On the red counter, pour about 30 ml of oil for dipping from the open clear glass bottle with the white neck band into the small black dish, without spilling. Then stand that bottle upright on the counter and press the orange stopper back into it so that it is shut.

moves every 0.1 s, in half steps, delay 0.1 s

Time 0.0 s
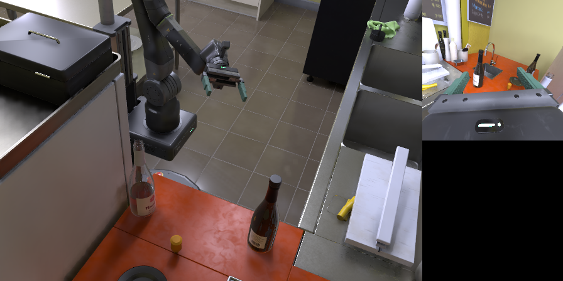C542 R526691511517507402405474482110e449638605

hold
R496504493500506500500
R487512484501514497500
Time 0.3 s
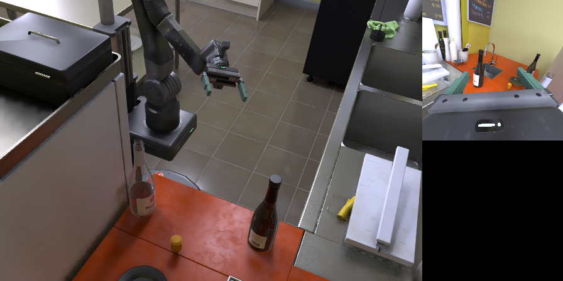C542 R526691511516507402405474482110e449638605

R484518479501518494500
R481518479501520494500
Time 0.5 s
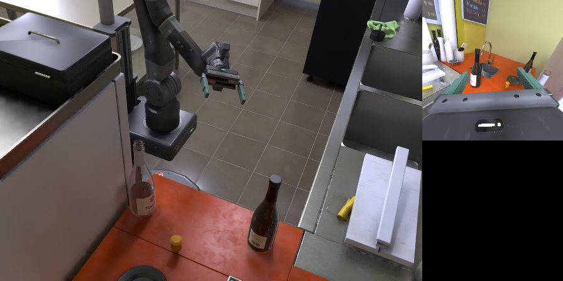C542 R524693509509507401403476490110e453637602

R476522475501524494500
R472528468500530493500
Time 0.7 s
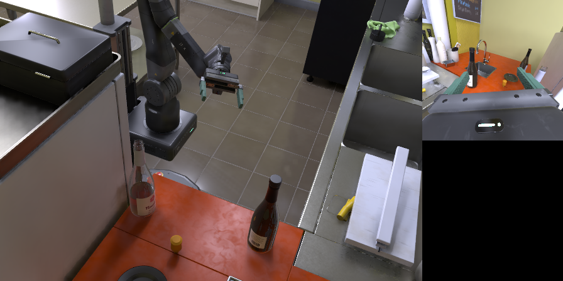C542 R522695507503507400403478495110e455637600

R470530465500534493500
R468532466502534492500
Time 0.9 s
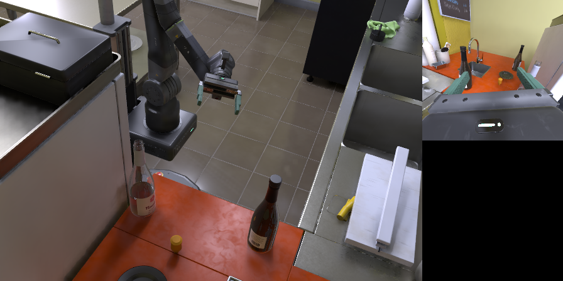C542 R518698503491508401402480507110e461636597

R466532467502534492500
R466532467502536492500
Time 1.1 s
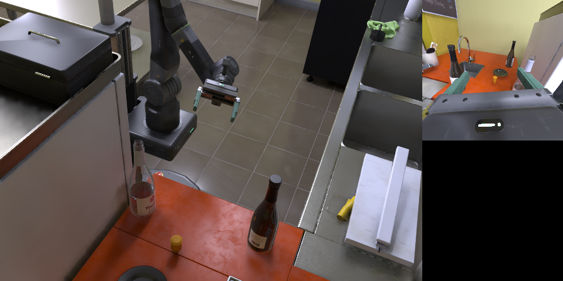C542 R515701499479509403403483519110e468636592

R468532466502536492500
R468532466502534492500
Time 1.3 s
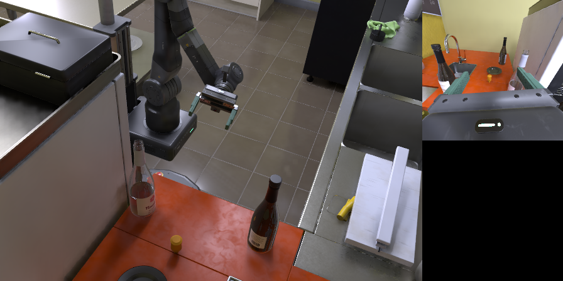C542 R511705496466510406406486532110e475636587

R467532469502534492500
R466532470502534492500
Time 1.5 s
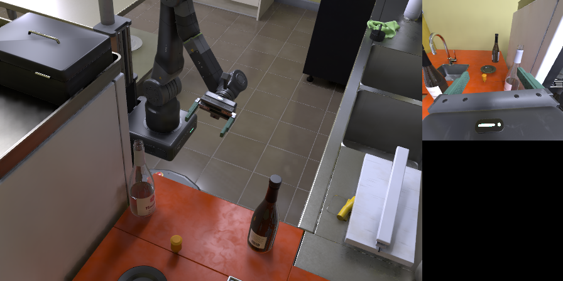C542 R508709492455512411411489544110e481637583

R467532469500534493500
R468532471500536493500
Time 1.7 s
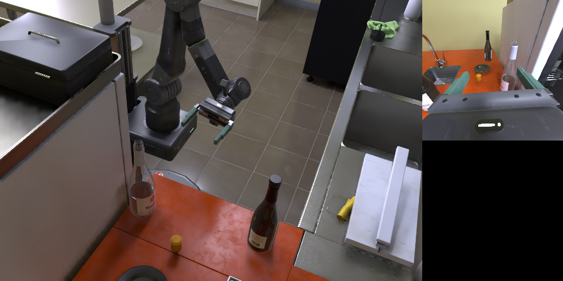C542 R504712488445514418417491555110e487638578

R470534472502536492500
R470532472501534490500
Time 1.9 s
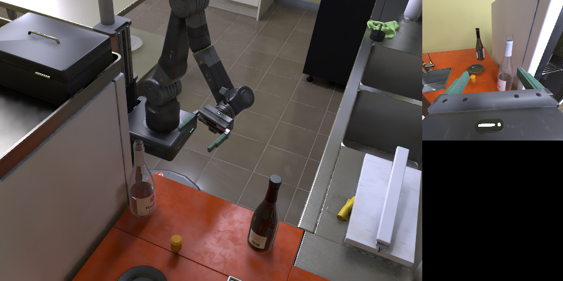C542 R501716485434516426425494566110e492640572

R468532471501534490500
R470532472502534492500
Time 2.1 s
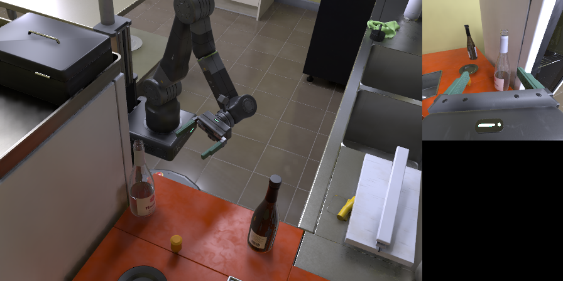C542 R497719482426519435434496575110e496643566

R470532472502534492500
R471532474502534492500
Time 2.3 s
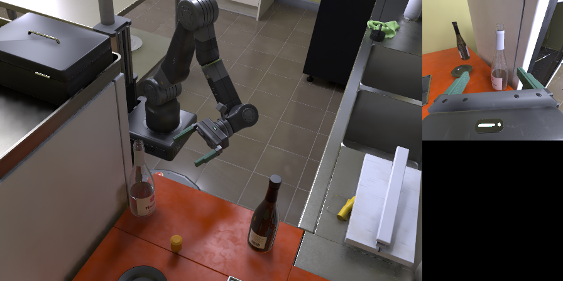C542 R494723479419522446444497583110e500646561

R471532474502534492500
R472532473502534492500
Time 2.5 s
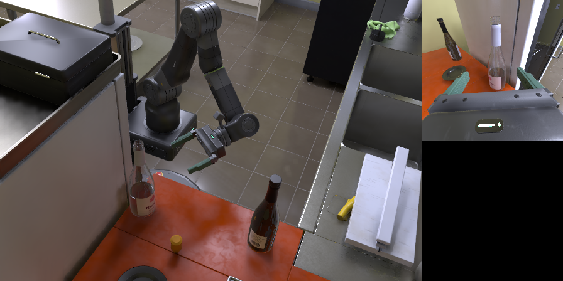C542 R490728475412525460458499591110e503650551

R472532473500532493500
R475530476500532493500
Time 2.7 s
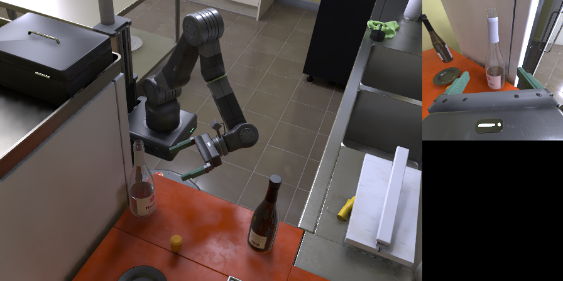C542 R488731472409528469467499594110e504652548

R478526481500528493500
R482520483500522493500
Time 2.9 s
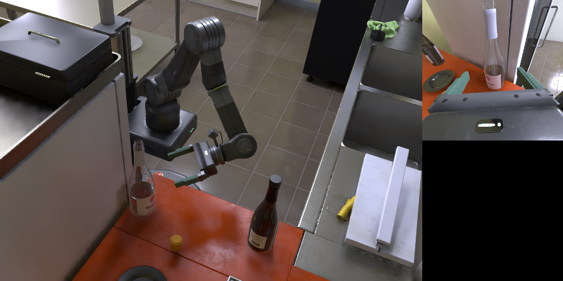C542 R485734469407530480479500598110e506656542

R484516487501520494500
R485516488501518494500
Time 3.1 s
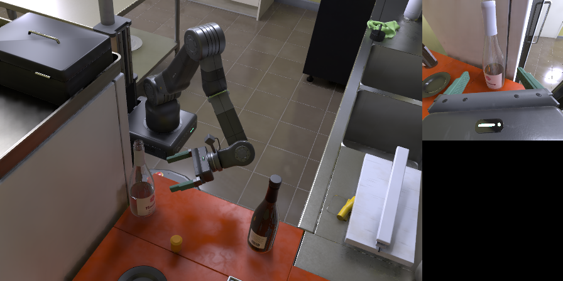C542 R483736467406532487487500599110e506659538

R487512492501514497500
hold
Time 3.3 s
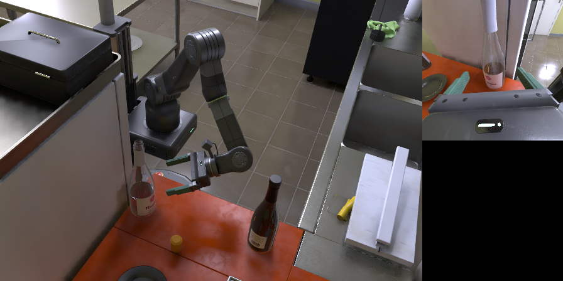C542 R482738466406534494493500600110e506661534

hold
hold
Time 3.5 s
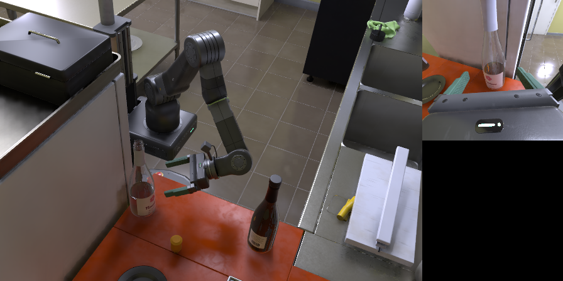C542 R481739465406534495495500600110e506662533

R499498503
R499498503
R499496506
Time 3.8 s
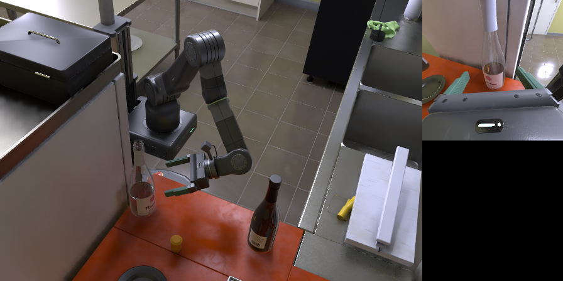C542 R482738466406534495495500600110e506662533

hold
hold
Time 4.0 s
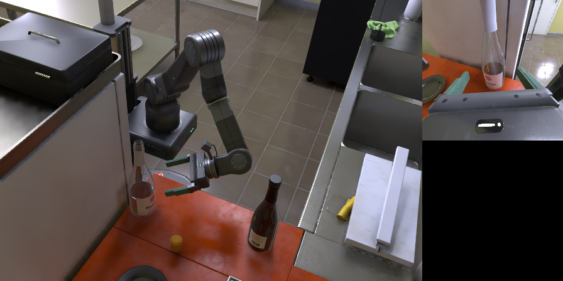C542 R481738466406534495495500600110e506662533

hold
R487506502
R474516500
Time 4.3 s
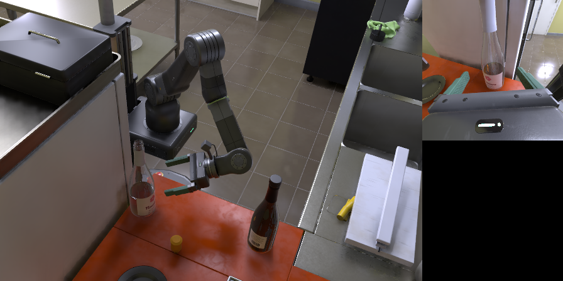C542 R481738466406534495495500600110e506662533

R458526502
R448534501
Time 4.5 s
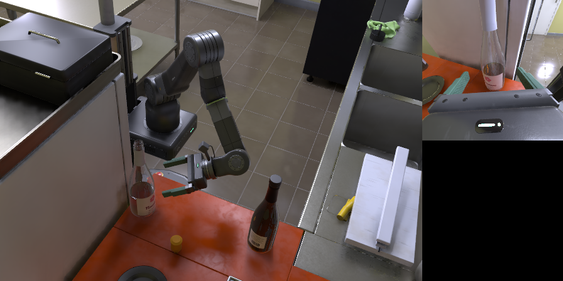C542 R479740466406534495495500600110e505662532

R441538501497498499500
R438536500
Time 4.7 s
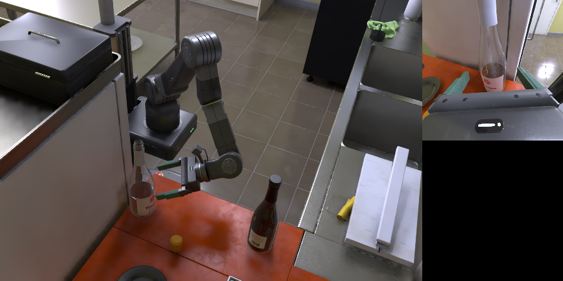C542 R472745465406534495494500600110e502663530

R438530500
R441524498
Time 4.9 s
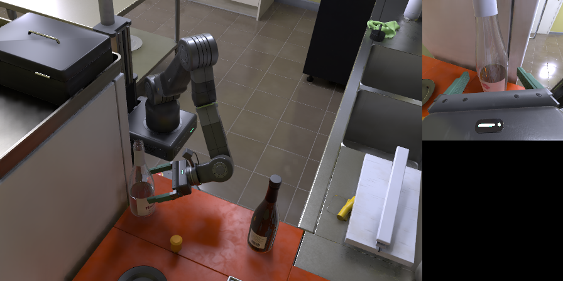C542 R465749465406534494494500600110e499663527

R454516499
R468510502
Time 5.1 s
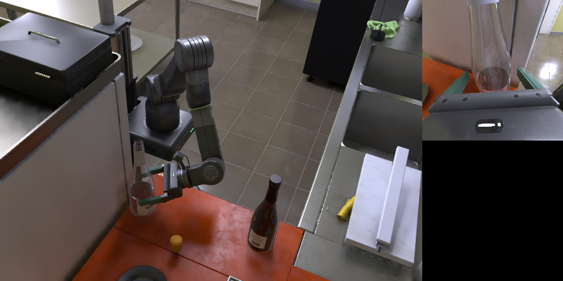C542 R460751465406534494494501600110e497663527

R484504501
hold
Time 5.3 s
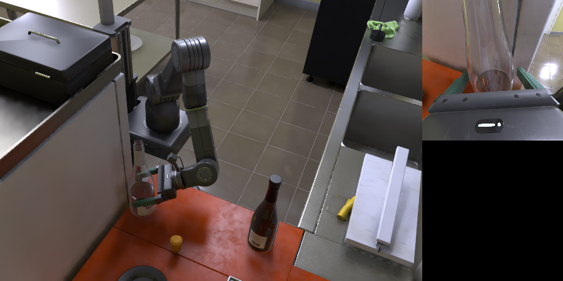C542 R456752465406534494494500600110e496664526

hold
R499498503500500500460
R499498503500500500460
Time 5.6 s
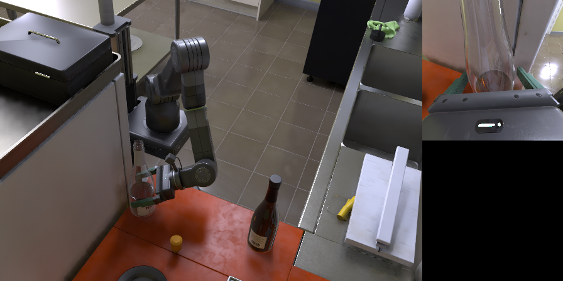C542 R456753465406534494494501600110e495664525

R499498503500500500460
R499498503500500500460
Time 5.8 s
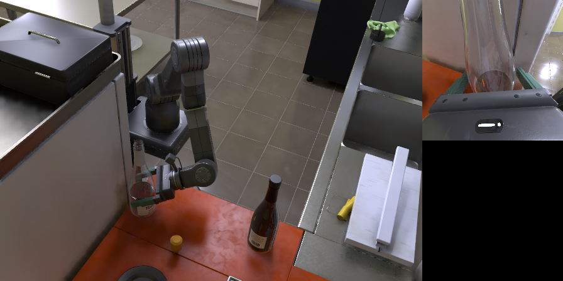C542 R456752465406534494494500600096e495664525

R499498503500500500460
R499498503500500500490
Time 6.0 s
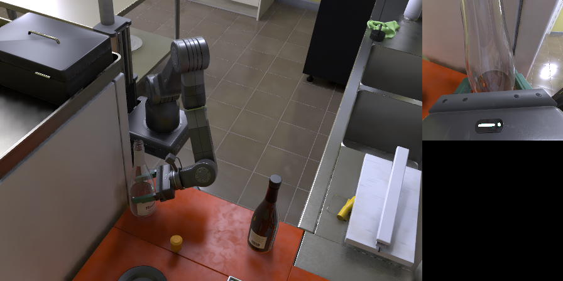C542 R456752465406534494494500600079e495664525

R499498503500500500490
R499498503500500500490
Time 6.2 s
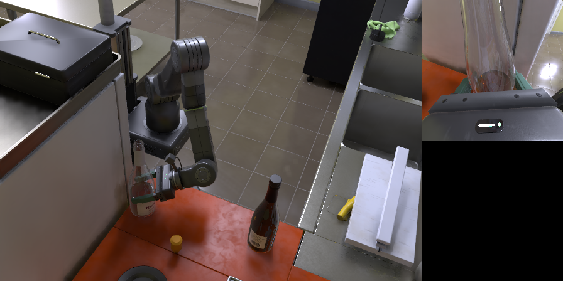C542 R456752465406534494494500600079e495664525

hold
hold
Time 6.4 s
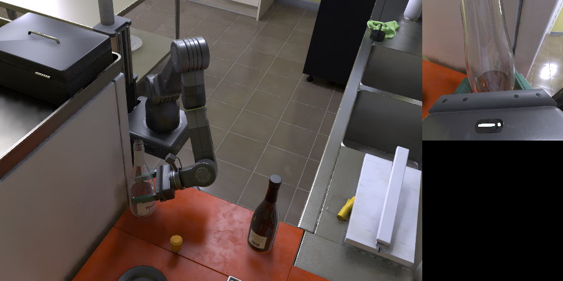C542 R456752465406534494494500600079e495664525

hold
hold
R502480503
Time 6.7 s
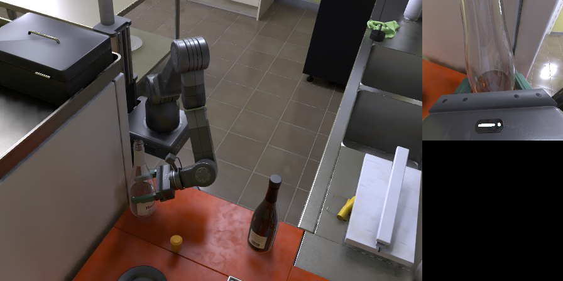C542 R456752465406534494494500600079e495664525

R504460502
R509436499503498498500
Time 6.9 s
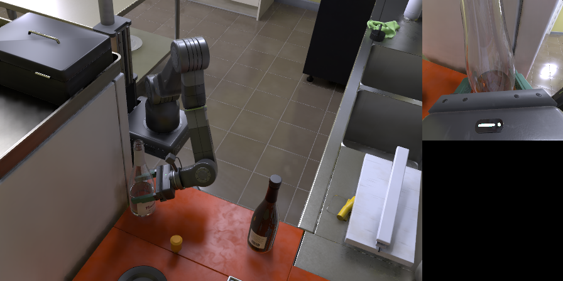C542 R456752465406534494494500600079e495663526

R512426492511494498500
R509448482518488495500
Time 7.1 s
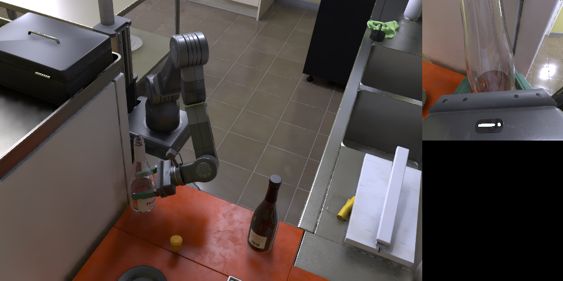C542 R457746465406535494493499600079e494660529

R504480473526482495500
R502498470530480495500
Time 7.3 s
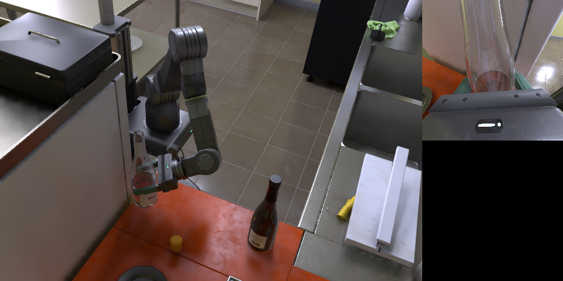C542 R458740463407537493489492599079e493658532

R503502472529480493500
R501502473529480493500
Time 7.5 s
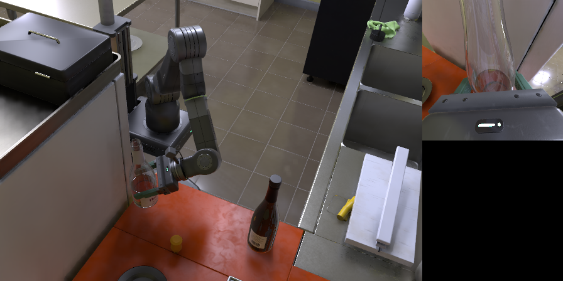C542 R458740459409540491481480596079e493658532

R501502473529482493500
R503502472529482493500
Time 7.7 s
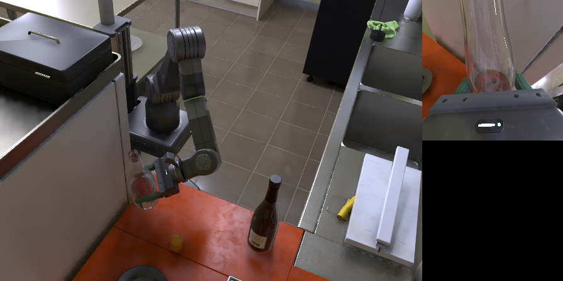C542 R458741456411544488474470592079e492658531

R503500472529480493500
R502500474529480493500
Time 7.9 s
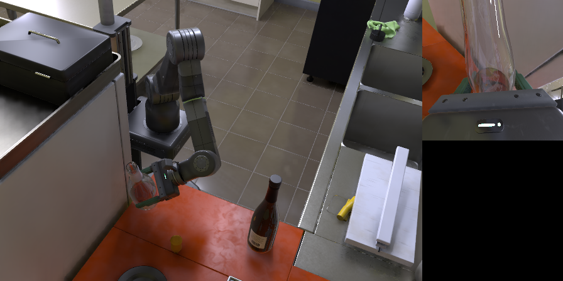C542 R459741452413548488467461586079e492659530

R502500474529482493500
R504500473531482492500
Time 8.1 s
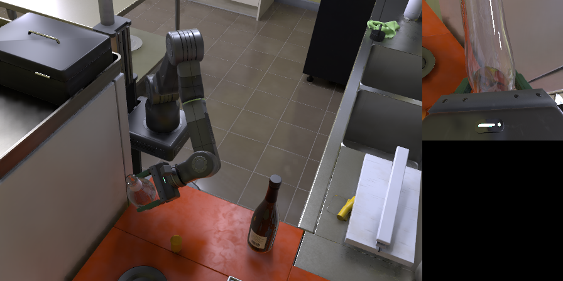C542 R459742449415552487459453578079e491659529

R504502473531480492500
R502502474529480493500
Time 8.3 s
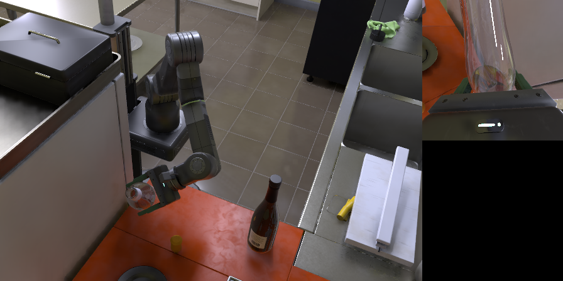C542 R459742446418556488453445569079e491660528

R502500474527480494500
R503498476527482494500
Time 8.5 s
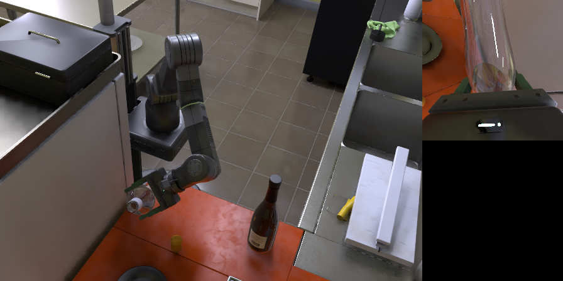C542 R459743443420559488446439559079e490662526

R501498480526484495500
R500498486518490495500
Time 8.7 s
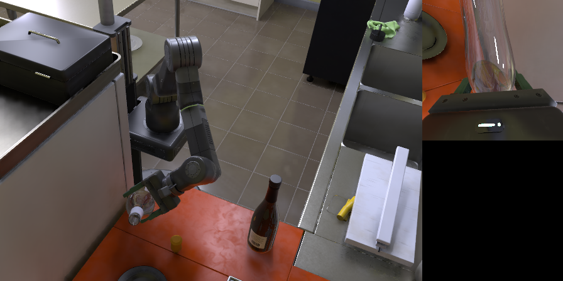C542 R460744439422562489441435548079e490663524

R501498490512494497500
R501496497506496498500
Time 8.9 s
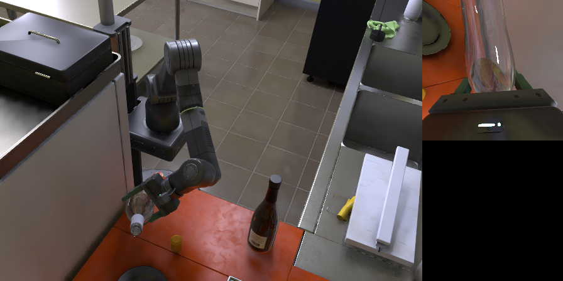C542 R460744437424564491438433540079e490664523

hold
R501494504
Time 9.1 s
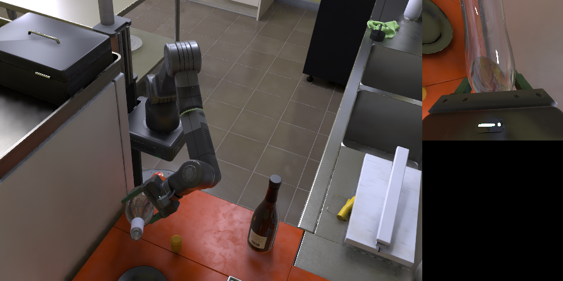C542 R460745436425565491437432538079e490665522

hold
R501496504503500501500
